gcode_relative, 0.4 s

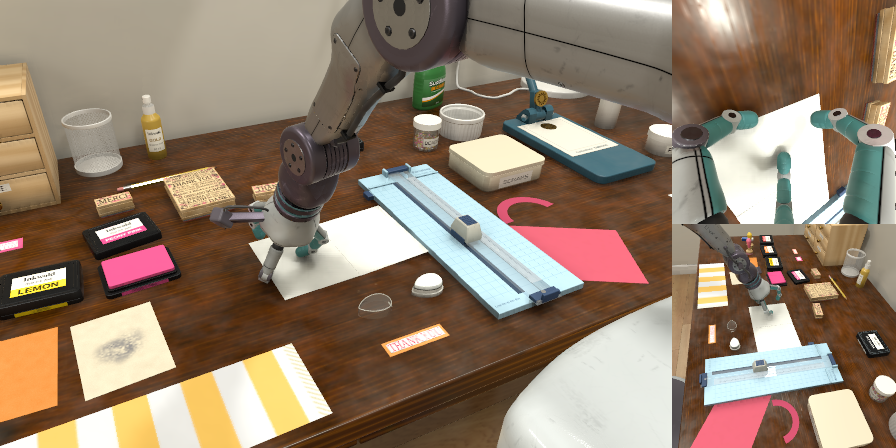R 600 128 775, 46 11 -88, 71 -64 29, 55, tips 0 -34 115, 30 17 115, -30 17 115. Camera 12 308 1227, 76 -35 -55, -42 -91 0

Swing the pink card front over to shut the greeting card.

G91 G1 X4.5 Y-1.4 Z0.8
M100 (thumb) 0.0 0.3 -1.0
